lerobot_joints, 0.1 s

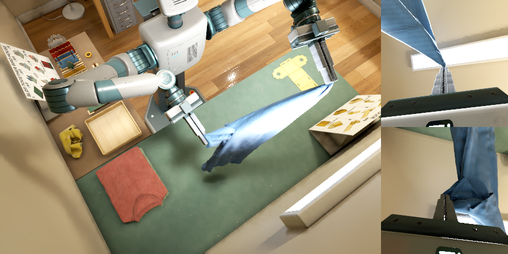R joints 150 49 -117 136 62 -67 -89, 592 -209 566, 92 8 -38, -8 100 0, 3. L joints 144 35 -96 91 -100 62 54, 694 136 817, 94 -23 -27, 24 97 -1, 3. Torso joints 727. Base. Camera 794 -418 1452, -29 20 -94, 55 83 1
{"right_j1.pos": 150.3, "right_j2.pos": 49.0, "right_j3.pos": -117.0, "right_j4.pos": 135.8, "right_j5.pos": 61.8, "right_j6.pos": -67.3, "right_j7.pos": -89.0, "right_grip.pos": 2, "left_j1.pos": 143.7, "left_j2.pos": 34.7, "left_j3.pos": -96.2, "left_j4.pos": 91.2, "left_j5.pos": -100.5, "left_j6.pos": 61.6, "left_j7.pos": 53.9, "left_grip.pos": 2, "t1.pos": 726.9, "forward.pos": 0.0, "left.pos": 0.0, "turn_left.pos": 0.0}

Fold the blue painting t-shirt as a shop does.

{"right_j1.pos": 151.4, "right_j2.pos": 52.5, "right_j3.pos": -113.6, "right_j4.pos": 131.3, "right_j5.pos": 67.4, "right_j6.pos": -66.3, "right_j7.pos": -98.9, "right_grip.pos": 4, "left_j1.pos": 144.7, "left_j2.pos": 37.1, "left_j3.pos": -96.0, "left_j4.pos": 93.1, "left_j5.pos": -98.8, "left_j6.pos": 63.3, "left_j7.pos": 52.9, "left_grip.pos": 4, "t1.pos": 726.2, "forward.pos": 0.0, "left.pos": 0.0, "turn_left.pos": 0.0}
